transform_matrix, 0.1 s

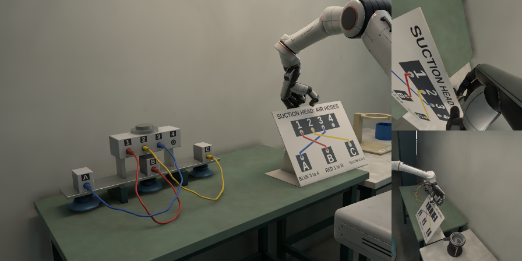R 727 -320 256, -34 -67 -66, 86 6 -50, 15, tips 24 41 154, 24 93 157, 9 61 105, -14 57 94, -30 56 85. Base. Camera -296 780 490, 86 -46 -21, -48 -87 -4
matrix: -0.378 0.863 -0.337 0.727 0.741 0.064 -0.668 -0.320 -0.555 -0.502 -0.663 0.256; gripper: 0.015; thumb: 0.024 0.041 0.154; index: 0.024 0.093 0.157; middle: 0.009 0.061 0.105; ring: -0.014 0.057 0.094; little: -0.030 0.056 0.085
base: 0.000 0.000 0.000

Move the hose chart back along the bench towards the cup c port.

matrix: -0.377 0.863 -0.335 0.723 0.742 0.065 -0.667 -0.320 -0.554 -0.500 -0.665 0.248; thumb: 0.023 0.041 0.155; index: 0.025 0.093 0.156; middle: 0.008 0.062 0.105; ring: -0.014 0.057 0.093
